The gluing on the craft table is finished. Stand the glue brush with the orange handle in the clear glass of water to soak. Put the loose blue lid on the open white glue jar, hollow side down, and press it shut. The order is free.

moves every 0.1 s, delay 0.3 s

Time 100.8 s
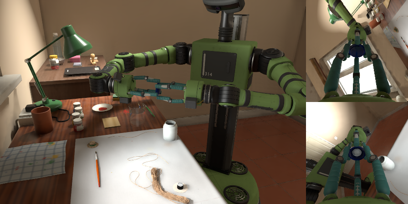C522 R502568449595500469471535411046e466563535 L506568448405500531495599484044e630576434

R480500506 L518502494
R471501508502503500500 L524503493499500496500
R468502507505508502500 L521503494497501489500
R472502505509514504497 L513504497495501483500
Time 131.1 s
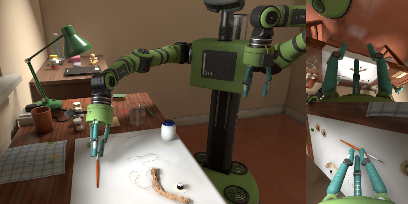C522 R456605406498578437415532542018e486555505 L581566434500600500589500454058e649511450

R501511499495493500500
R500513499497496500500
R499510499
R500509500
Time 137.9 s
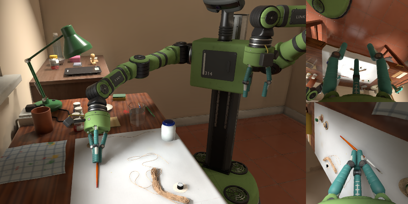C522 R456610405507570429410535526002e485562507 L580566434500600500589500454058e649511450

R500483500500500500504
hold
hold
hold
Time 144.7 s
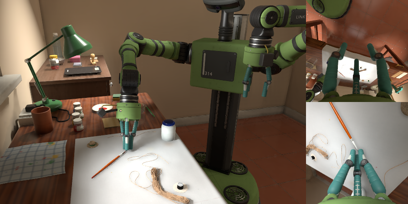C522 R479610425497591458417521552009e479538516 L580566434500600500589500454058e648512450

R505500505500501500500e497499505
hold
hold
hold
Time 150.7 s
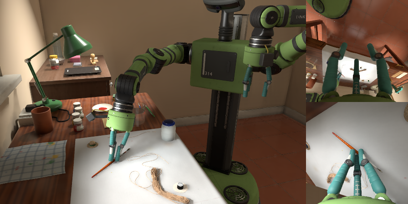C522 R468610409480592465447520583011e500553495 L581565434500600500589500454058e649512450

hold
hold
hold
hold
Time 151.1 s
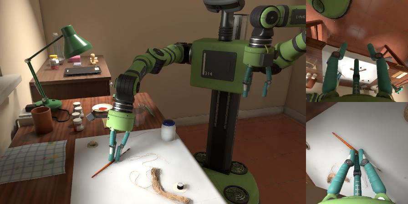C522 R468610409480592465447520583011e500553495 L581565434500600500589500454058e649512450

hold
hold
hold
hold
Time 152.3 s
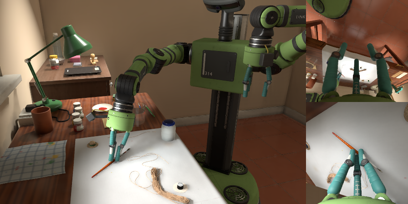C522 R468610409480592465447520583011e500553495 L581565434500600500589500454058e649512450

R500501500500500500497
hold
hold
hold
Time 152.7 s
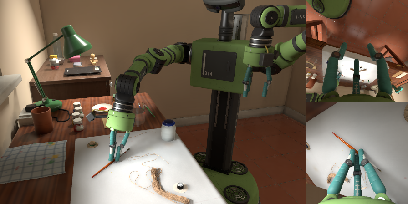C522 R468610409480592465447520583009e500553495 L581565434500600500589500454058e649512450

hold
hold
hold
R499499500
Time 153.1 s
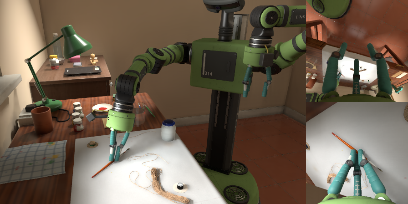C522 R468610409480592465447520583007e500553495 L581566434500600500589500454058e649512450

R499498500
R500495500
R500491499
R500485500
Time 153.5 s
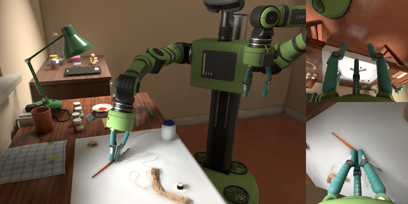C522 R468610409480592465447520583007e500553495 L580566434500600500589500454058e649512450

R500485500
R500488500
hold
hold
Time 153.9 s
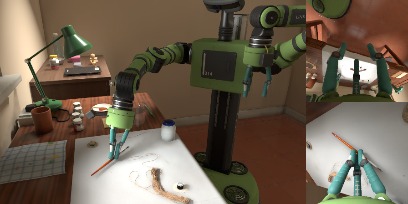C522 R468607409480592465447520583007e500551496 L580566434500600500589500454058e649512450

hold
hold
R502500503500496500500
R503500507500491500500
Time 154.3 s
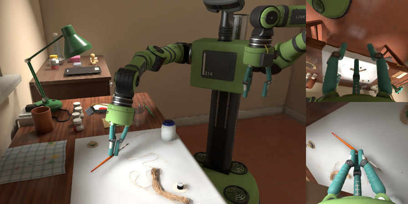C522 R468605409480592465447520583007e500550496 L580566434500600500589500454058e649512450

R505500513500485500500
R507500517500480500500
R509500520500476500500
R510499521500475500500
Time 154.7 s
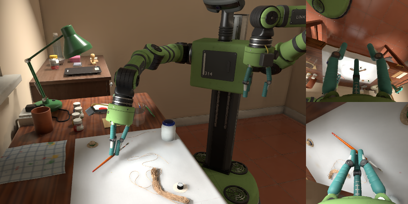C522 R469605410483592464442520579007e496548499 L580566434500600500589500454058e649512450

R510499521500474499500
R510499521500474499500
R509500521500474499500
R509500521500475500500
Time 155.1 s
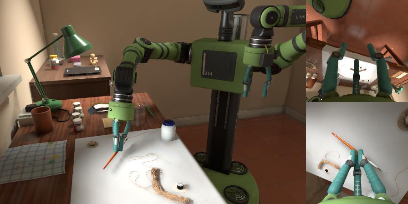C522 R472605416492592461424519562007e485543507 L580566434500600500589500454058e649512450

R509500521500475500500
R510500522500475500500
R510500522501474500500
R510500522501474500500e488502516
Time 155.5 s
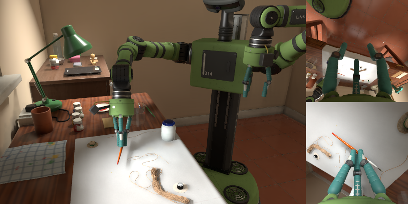C522 R474605423503592460410520539007e479543515 L580566434500600500589500454058e649512450

R509500521501474500500e490502514
R509500521500475499500e490503514
R509500521500475499500
R509502521500475499500
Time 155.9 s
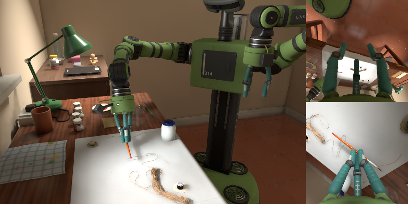C522 R477605429513592463403519514007e475543520 L580566434500600500589500454058e649512450

R508507519500478500500
R506511516500482500500 L500500500
R504513511500488500500
R502512506
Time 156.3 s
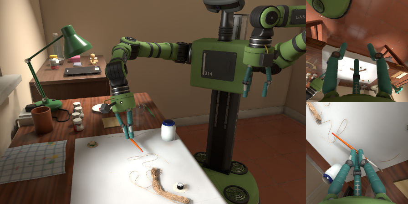C522 R480606436523592467403520488007e472545524 L580566434500600500589500454058e649512450

R501509502
R500506501500499500507
hold
R500501500
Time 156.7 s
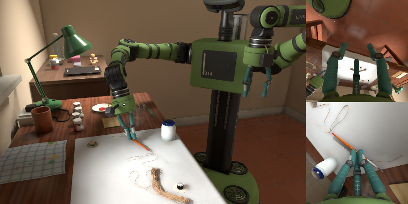C522 R481609438526592470404520478007e471547525 L580566434500600500589500454058e649512450

hold
hold
hold
R501488499
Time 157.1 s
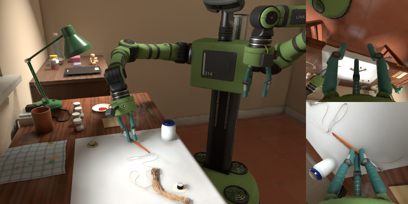C522 R481610438526592470405520478015e471548525 L580566434500600500589500454058e649512450

R501476498501501500503
R503469495503504501500
R505470493506509503506
R506478493509513504500
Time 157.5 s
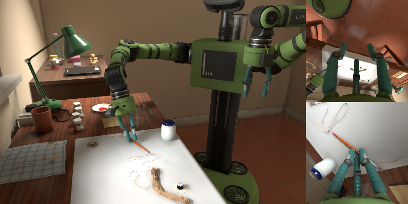C522 R481608438526592470404520478016e471547525 L580566434500600500589500454058e649512450

R506484493511516506505
R505489493513518506500
R505491492513519507504
R505492492513519507500
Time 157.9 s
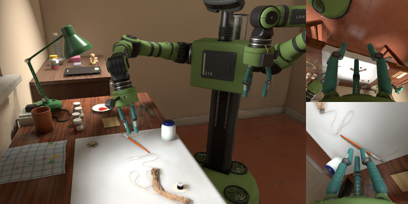C522 R483600436520595474402518490027e475541521 L580566434500600500589500454058e648512450

R506493491513519507504
R507494491513519506500
R507493491513519506503
R507494492512517506500
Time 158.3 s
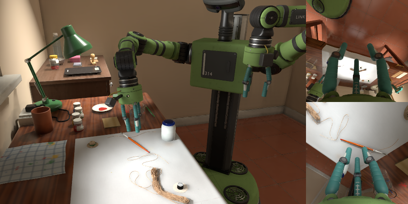C522 R484597434509598485401511512035e483537512 L580566434500600500589500454058e648512450

R506495493510514505500
hold
R502499498503505502500
R501500499
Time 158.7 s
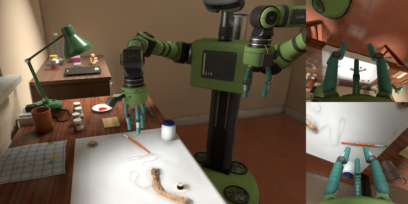C522 R486595431502600497405503531038e493538502 L580566434500600500589500454058e648512450

hold
hold
hold
R500506500
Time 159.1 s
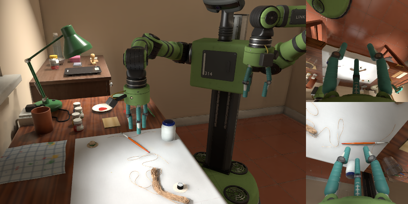C522 R487595431500600500406500535038e496539500 L580566434500600500589500454058e649512450

R500513500500501500500
R500522500
R500529500
R500533500500501500500
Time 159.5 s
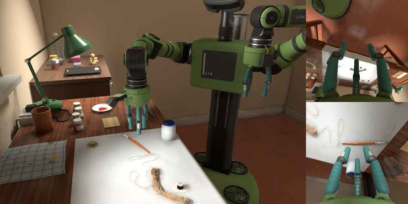C522 R487596431500600500406500535038e496539500 L581566434500600500589500454058e649512450

R499534500
R499529500500501500500
R500523500
R500515500
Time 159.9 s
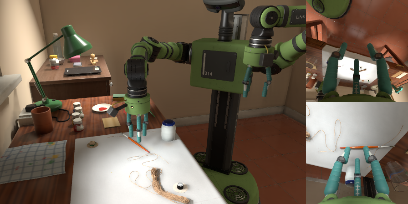C522 R487605431500600500407500536038e495543500 L580566434500600500589500454058e649512450

R500509500
hold
hold
hold
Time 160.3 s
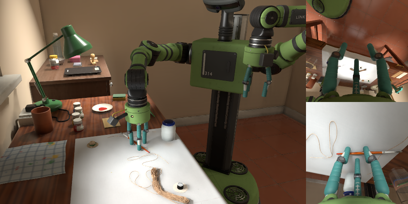C522 R487611430500600500407500537038e494546500 L580566434500600500589500454058e649512450

hold
R500502500501500500490
R500502500500500500490
R500502500500500500490
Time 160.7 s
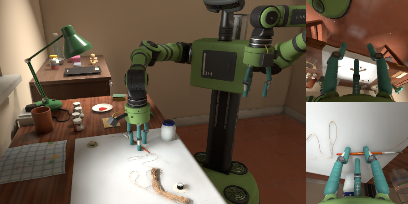C522 R487611430500600500407500537038e494546500 L581566434500600500589500454058e649512450

R500502500500500500490
R499502500500500500490
R499502500500500500491
R500502500500500500492
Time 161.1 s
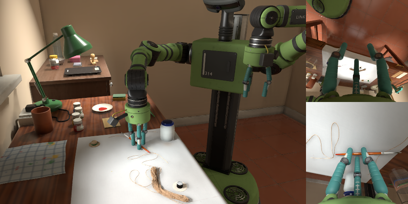C522 R487611431500600500407500537018e494546500 L581566434500600500589500454058e649512450

R500501500500500500494
R500501500500500500495
R500501500500500500495
hold
